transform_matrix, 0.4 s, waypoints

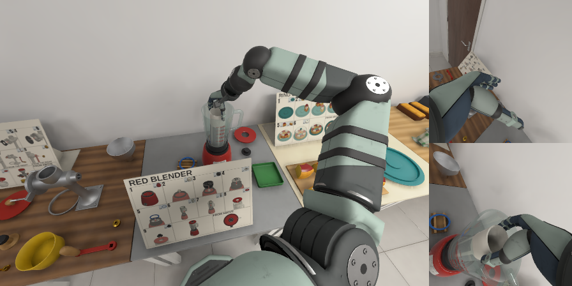R 553 -283 324, 1 0 -100, 99 10 1, 65, tips 13 0 105, 20 78 105, 5 78 105, -8 34 56. L 491 263 693, 55 -77 -33, -70 -64 32, 81, tips 13 10 103, 18 -89 104, 3 -89 105, -11 -90 102. Base. Head -28 49. Camera 123 -37 709, 58 -31 -75, -48 -88 0
right matrix: -0.100 0.995 0.010 0.553 0.995 0.100 0.000 -0.283 -0.001 0.009 -1.000 0.324; gripper: 0.065; thumb: 0.013 0.000 0.105; index: 0.020 0.078 0.105; middle: 0.005 0.078 0.105; ring: -0.008 0.034 0.056
left matrix: 0.456 -0.699 0.551 0.491 -0.055 -0.640 -0.766 0.263 0.888 0.319 -0.330 0.693; gripper: 0.081; thumb: 0.013 0.010 0.103; index: 0.018 -0.089 0.104; middle: 0.003 -0.089 0.105; ring: -0.011 -0.090 0.102
base: 0.000 0.000 0.000
head: -0.497 0.849

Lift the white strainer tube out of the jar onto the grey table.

right matrix: -0.100 0.995 0.010 0.552 0.995 0.100 -0.001 -0.283 -0.002 0.010 -1.000 0.324; gripper: 0.057; thumb: 0.013 0.004 0.105; index: 0.019 0.074 0.105; middle: 0.005 0.073 0.105
left matrix: 0.455 -0.700 0.551 0.491 -0.055 -0.640 -0.766 0.263 0.889 0.318 -0.329 0.693
head: -0.495 0.849
